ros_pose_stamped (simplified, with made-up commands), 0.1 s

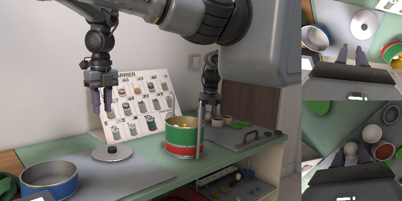R 470 -299 38, 9 -5 -99, -50 -87 -1, 43. L 369 324 195, 0 0 -100, -1 -100 0, 28. Base. Camera -370 693 414, 78 -59 -23, -60 -80 1
right_pose: {position: {x: 0.4700, y: -0.2989, z: 0.0385}, orientation: {x: 0.965, y: -0.259, z: 0.051, w: 0.011}}
right_gripper: {position: 0.0428}
left_pose: {position: {x: 0.3687, y: 0.3242, z: 0.1954}, orientation: {x: 1.000, y: -0.003, z: 0.000, w: 0.001}}
left_gripper: {position: 0.0278}
base: {forward: 0.0000, left: 0.0000, turn_left: 0.000}

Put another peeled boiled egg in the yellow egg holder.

right_pose: {position: {x: 0.4700, y: -0.2989, z: 0.0575}, orientation: {x: 0.964, y: -0.259, z: 0.052, w: 0.011}}
right_gripper: {position: 0.0407}
left_pose: {position: {x: 0.3688, y: 0.3240, z: 0.1955}, orientation: {x: 1.000, y: -0.003, z: 0.000, w: 0.001}}
